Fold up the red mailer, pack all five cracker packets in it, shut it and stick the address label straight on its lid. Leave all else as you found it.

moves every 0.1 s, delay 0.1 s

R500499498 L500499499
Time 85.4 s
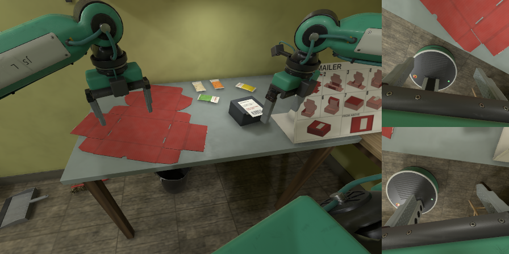C542 R564578348499600500589501546110e641522296 L459571340500600500589500545110e387540285 E473542

B501503496
L499499498 B502512486
B504524472
B507535459
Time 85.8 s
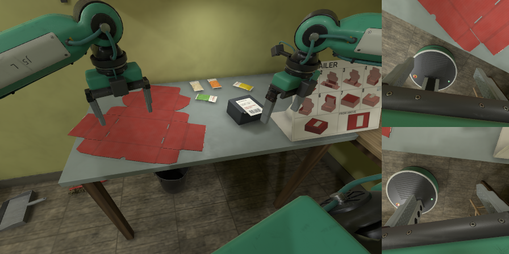C542 R563578348499600499589502546110e640522295 L458571340500600500589500545110e386540284 E473542

L497499497 B509544449
B511552439
B513557432
R500499500 B514561428
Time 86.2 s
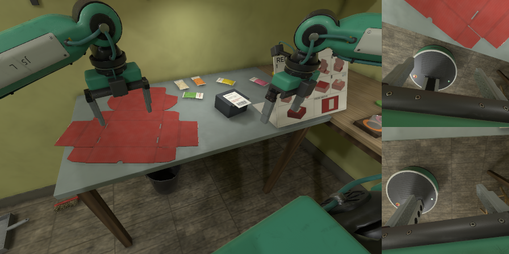C542 R563578348499600500589501546110e641522296 L458571340500600500589500545110e387540285 E473542

B514561428
B513558431
B512555435
B510549443
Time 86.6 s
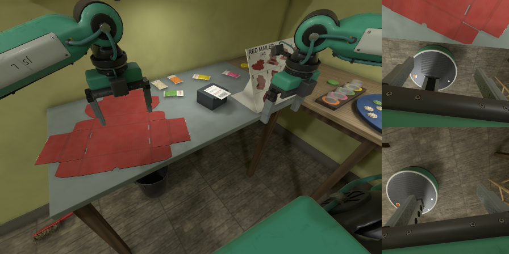C542 R564578349499600500589501546110e641523296 L459571340500600500589500545110e388540286 E473542

B508539453
B506529465
B503518479
hold
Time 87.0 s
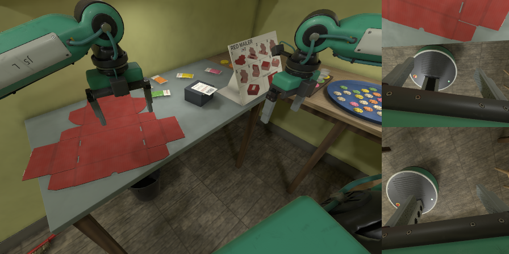C542 R564578349499600500589501546110e642523296 L459571340500600500589500545110e388540285 E473542

hold
hold
hold
hold
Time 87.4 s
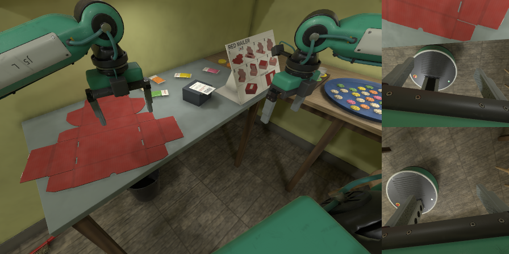C542 R564578349499600499589501546110e641523296 L459571340500600500589500545110e387540285 E473542

hold
hold
hold
E503500
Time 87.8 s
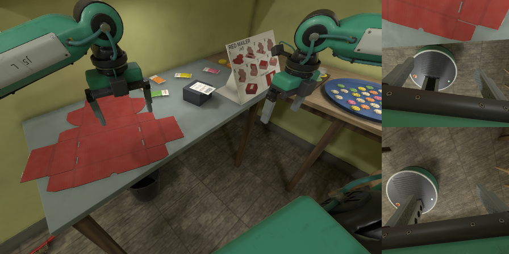C542 R564578349499600499589501546110e641522296 L459571340500600500589500545110e387540285 E473542

E521500
E552501
E582502
E600502
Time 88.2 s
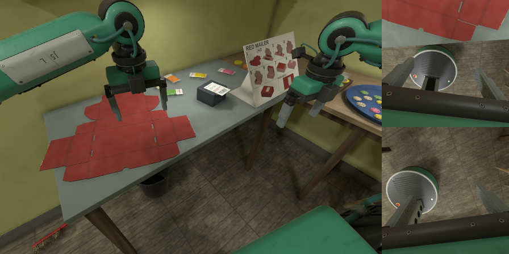C542 R584578335499600500596501530110e651522270 L479571346500600500596500529110e399540304 E483542

E598502
E575501
hold
hold
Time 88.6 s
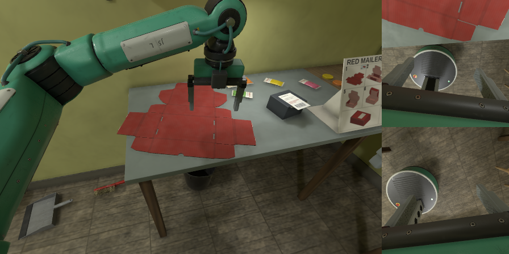C543 R616578300499600500600501494110e655522215 L521571346500600500600500493110e432540335 E504543

hold
hold
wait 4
R499501499
R499504499500502501500e503507502
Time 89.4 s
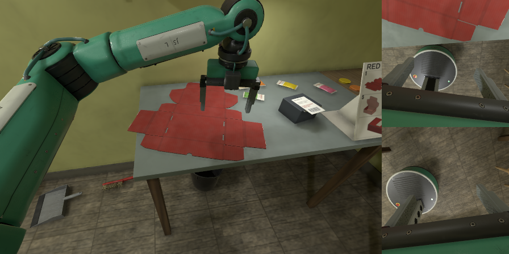C543 R617578297499600500600501492110e655522212 L524571346500600500600500491110e434540337 E505543

R500507500500503501500e505512504
R500510501500504502500e507518504
R499514501501505502500e508523504
R498518502501505502500e509528506
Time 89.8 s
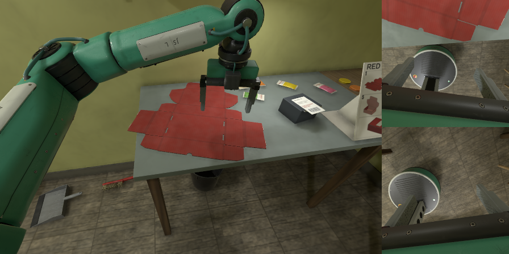C543 R617582298496600500599504487110e658530213 L524571346500600500600500491110e434540337 E505543

R496521504500506503500e510532509
R493524506500506504500e509536513
R489526508500506504500e508539517
R485528510499506503500e508541521
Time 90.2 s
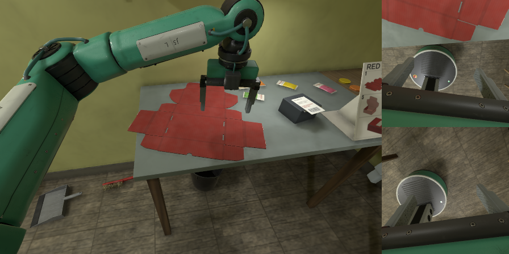C543 R615592301491600501597509478110e661544217 L524571346500600500600500491110e434540337 E505543

R480529512499506503500e506543526
R474529514500505503500e504546531
R469528516500504502500e500544536
R464526519501503501500e496541541
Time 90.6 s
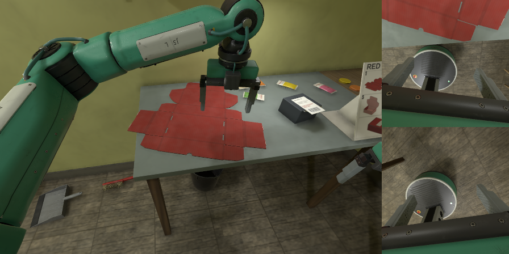C543 R606606307486599501594514470110e663564230 L524571346500600500600500491110e434540337 E505543

R459523520501502500500e494538544
R455521520501501500500e489534549
R451517520502501499500e485529552
R450514518503500497500e481523554
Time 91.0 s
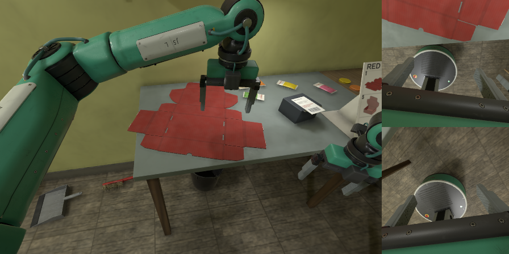C543 R587616316486599502594514467110e658578252 L524571346500600500600500491110e434540337 E505543

R447511517505499496500e477518556
R447507515506498496500e474512555
R448503513506498496500e472505554
R450501511507497495500e470499552
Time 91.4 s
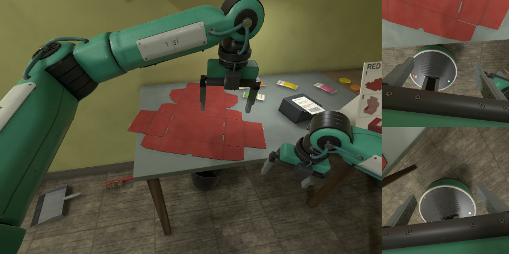C543 R565620323492599509595510470110e647584276 L524571346500600500600500491110e434540336 E505543

R452500509508497494500e468495550
R456499506509497495500e468491544
R459497504510497495500e468489540
R463496503510497495500e467486537
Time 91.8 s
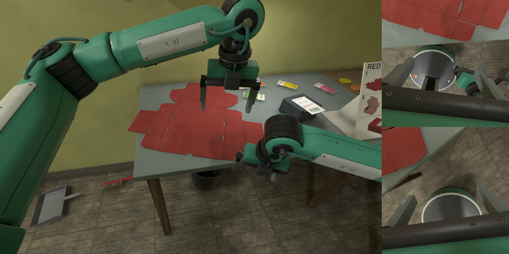C543 R545621326499598521597506475110e632580297 L524571345500600500600500491110e435540336 E505543

R466496502509497495500e469485533
R471496501509498496500e472486527
R476496501509498497500e473484522
R480497500508498497500e477487518
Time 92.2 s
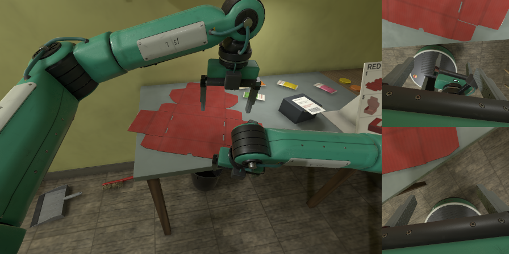C543 R531620327505594534598502479110e619573310 L524571345500600500600500491110e435540336 E505543

R483497499506498497500e480488515
R486498499505498498500e485490511
R490498499504499499500e488491508
R494498499503499499500
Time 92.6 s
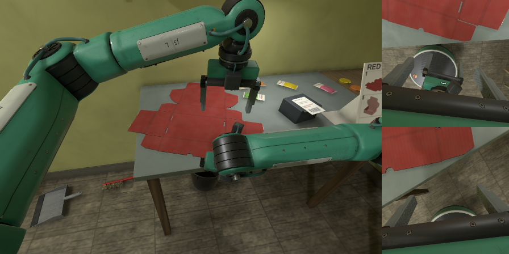C543 R524619328508590543598500482110e611568315 L524571345500600500600500491110e435540336 E505543

hold
hold
hold
hold
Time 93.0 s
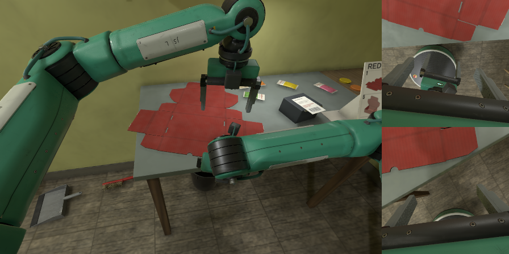C543 R523618328508589545598500482110e610567316 L524571345500600500600500491110e435540336 E505543

hold
R499499499
R499498498
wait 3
R499499500500500500485 L496496507501500500497e495490498
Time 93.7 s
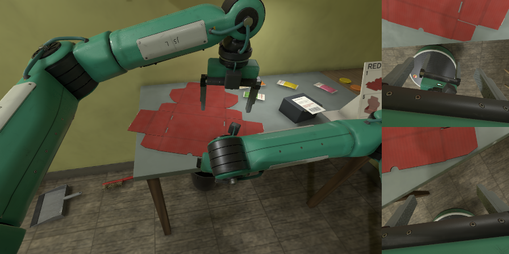C543 R523618327508589545598500482110e610567316 L524571345500600500600500491110e435540336 E505543

R499499500500500500460 L493495516502501500493e491481496
R500503500501500500500 L489507525503501499500e488483496
R500508500502500500460 L486522532504501499496e486497498
R500510500 L485529536504502499500
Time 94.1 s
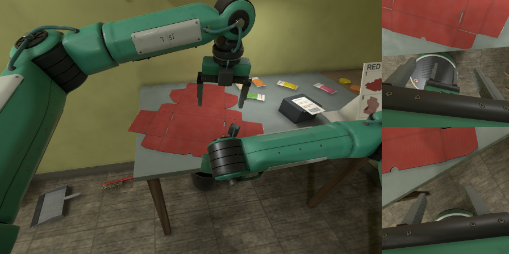C543 R523620328508588546598500482049e610568316 L520575356501600504599500490099e430534335 E505543

R500509501501500499470 L485530536504502499495
R500509501 L486530535505501500500
R500509500501500500485 L485529534505501500496
R500507500 L486529534505502499500
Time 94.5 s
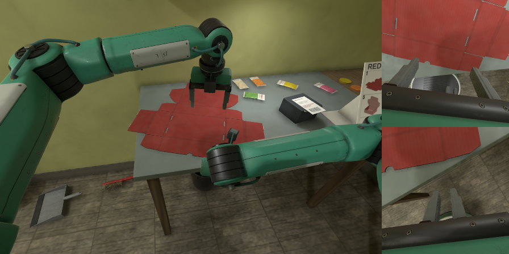C543 R523624328509588547598500482006e610571315 L513588372501599510599500487090e425542336 E505543

R500505501501500500500 L486530535505502499500
L486530535504501499500
L486530535504501499500
L486529534505501499500
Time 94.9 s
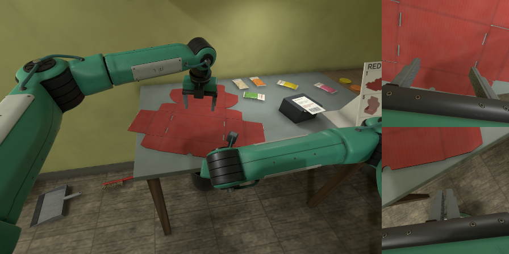C543 R523626329508588548598500482006e610571315 L507602389503599516599499485090e423550336 E505543

L486529534505502500500
L487531533505502500500
L489531530504501499500
L492529520503501499500
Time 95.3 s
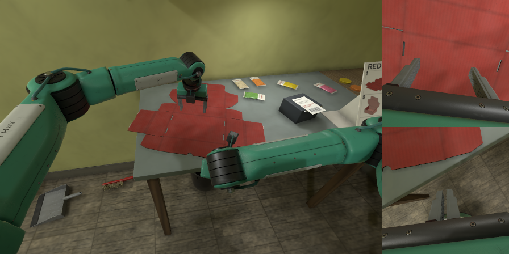C543 R523626329508588548598500482006e610571315 L501616404504597522598500483090e424557337 E505543

L496523510
L499513503
hold
hold
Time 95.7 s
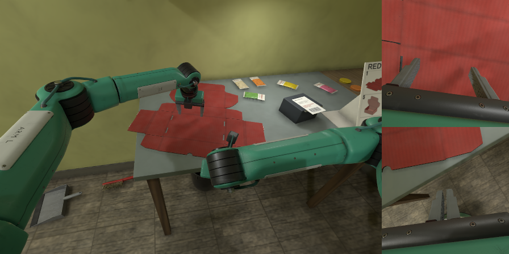C543 R523626329508588548598500482006e610571315 L500623407504597523598500482090e424561337 E505543

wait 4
L500498498
hold
hold
hold
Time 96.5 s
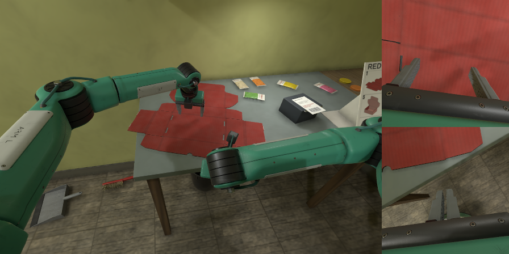C543 R523626329508588548598500482006e610571315 L501623406504597524598500482090e424561337 E505543

L500509500
L501518500
L501519500
L500514500
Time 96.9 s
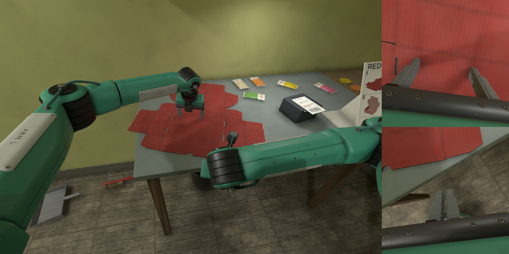C543 R523626329508588548598500482006e610571315 L501628407505597524598500482090e425564337 E505543

L499512499
L499512497
L497512488
L495512478
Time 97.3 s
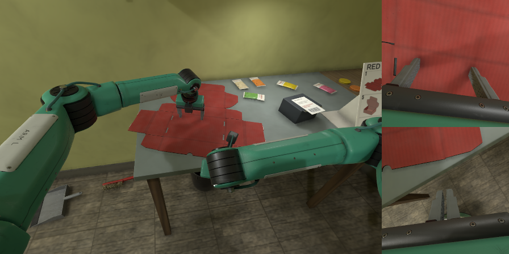C543 R523626329508588548598500482006e610572315 L501628406505597525598500482090e424564337 E505543

L494513471
L494512469
L494513470
L494513472
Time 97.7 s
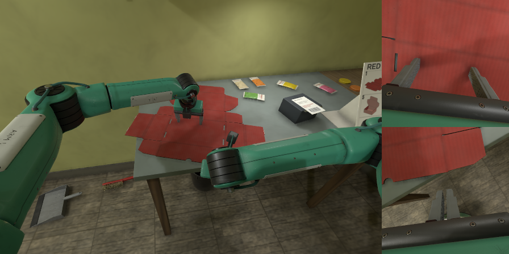C543 R523626329508588548598500482006e610572316 L499628396505596526598500482090e416563336 E505543

L496513480
hold
L499512493
R500500500
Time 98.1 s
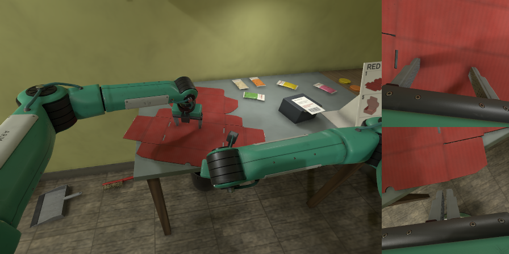C543 R523626329508588548598500482006e610572316 L498628392505596526598500482090e414563335 E505543

R499501500500500500494 L499513494
R498508501 L499516494
R496515504 L499519494
R498519507500499500500 L499520494
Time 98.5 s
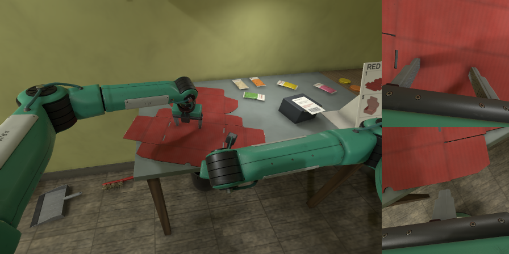C543 R522630330508588548598500482000e609574316 L498628393505596526598500482090e414563336 E505543

R500519509
R502512512
R503503513
R502492510
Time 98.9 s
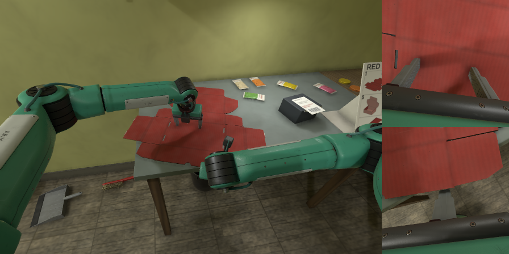C543 R523635335508588548599500483000e611575315 L498628393505596526598500482090e414563336 E505543

R501483506
R501475509
R502472515
R504470524499501500500
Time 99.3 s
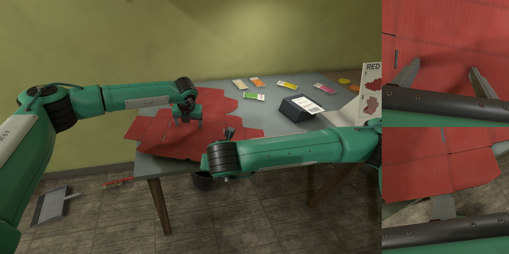C543 R524626339508588547599500483000e612570316 L498628393505596526598500482090e414563336 E505543

R505471531496501501500
R507477536492500502500
R508486539488500502500
R508497540488500502500
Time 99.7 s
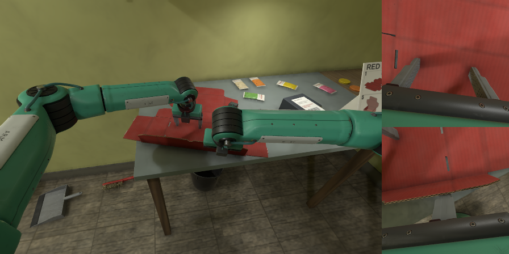C543 R526617353506593536598500483000e614563315 L498628393505596526598500482090e414563336 E505543

R506508539489500502500
R506518532489500502500
R505523524490500502500
R504523517493500501500
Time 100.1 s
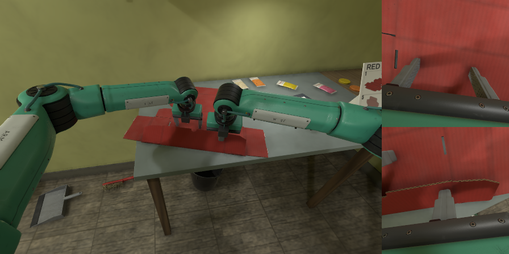C542 R528621366503598520599500483000e611566317 L498628393505596526598500482090e414563336 E505543

R503526514495501501500 L499520495497500501500
R503524511
hold
hold
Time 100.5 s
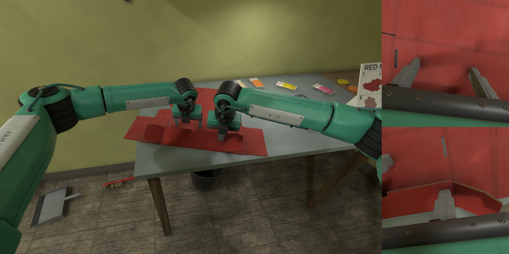C542 R528624369502599515599501483000e610568318 L498628394505596527598500483090e415564337 E505543

hold
hold
hold
hold
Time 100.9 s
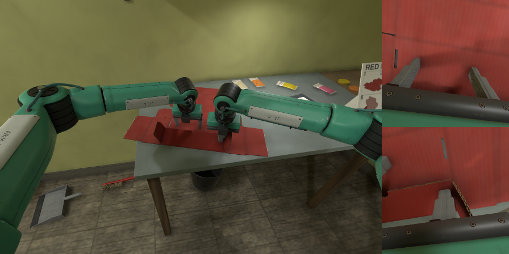C542 R528625369502599515598500483000e610568318 L498628394505596527598500483090e415563337 E505543

hold
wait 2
R501501501499500500500
R501489495498500500500
R499480484498500500500
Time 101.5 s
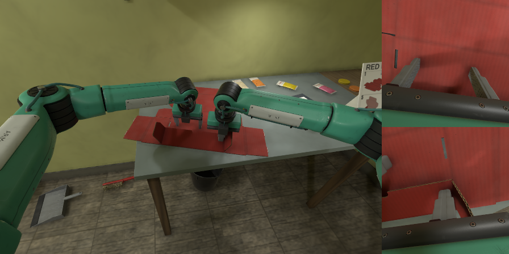C543 R529623367502599513599500483000e610567317 L498628393505596526598500483090e415563336 E505543

R498476472498500500500
R498486463497500500500
R500499461496500501500
R506509467495500501500
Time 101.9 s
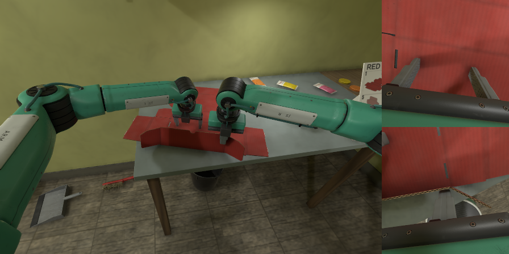C543 R528617352501600510599500483000e615565314 L498628393505596526598500483090e414563336 E505543

R512515475494500501500 L499520495
R515517480493500501500
R516517483494500501500
R521513499
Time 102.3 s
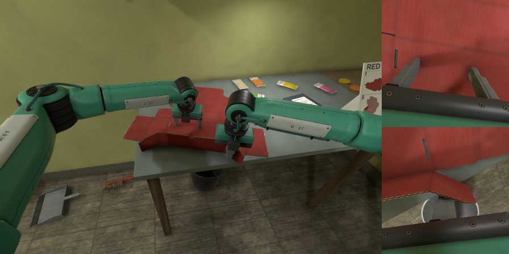C543 R535624343500600501599500483000e622569309 L498628393505596526598500483090e414563336 E505543

R526509517
R522506532500500503500
R512505539501500507500
R497503541501500509500
